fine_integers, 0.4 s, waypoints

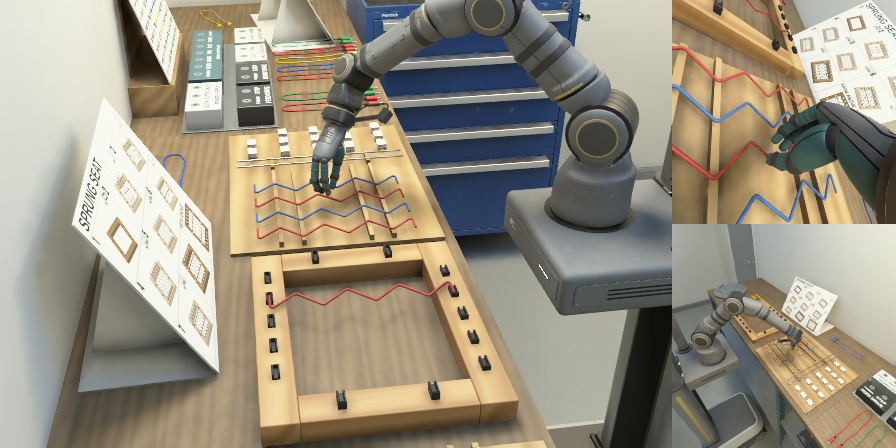R 492 -186 47, 0 0 -100, 68 74 1, 11, tips 13 28 105, 20 52 106, 5 51 106. Base. Camera 636 1123 743, -10 -85 -51, -99 13 -2
49161,-18582,4740,11397,29238,67,1131,1274,2760,10479,2007,5152,10550,544,5149,10553,0,0,0

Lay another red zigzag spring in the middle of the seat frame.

49112,-18591,2688,11405,29255,-66,1122,1291,2822,10477,2009,5093,10562,542,5073,10556,17,17,2
